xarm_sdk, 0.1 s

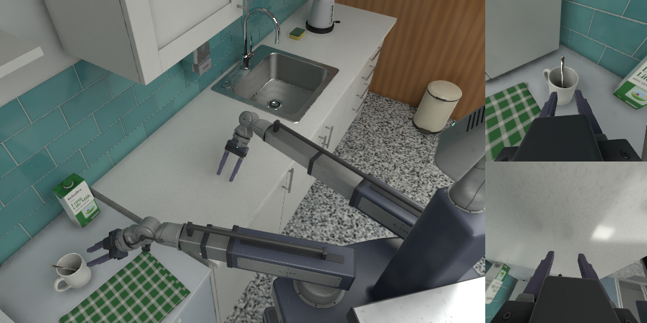R 570 348 50, -39 48 -79, -67 -74 -12, 46. L 289 823 107, 12 83 -55, 98 -1 19, 33. Camera -328 482 1123, 66 -15 -74, -22 -98 0
right.set_servo_cartesian([569.9, 348.3, 49.8, -171.2, 37.1, -36.8])
right.set_gripper_position(489)
left.set_servo_cartesian([288.8, 822.6, 106.6, 160.6, -54.6, 105.2])
left.set_gripper_position(356)

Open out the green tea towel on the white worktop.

right.set_servo_cartesian([557.8, 367.1, 50.6, -171.8, 37.4, -37.7])
left.set_servo_cartesian([287.9, 808.4, 100.2, 148.2, -47.8, 111.9])
left.set_gripper_position(398)
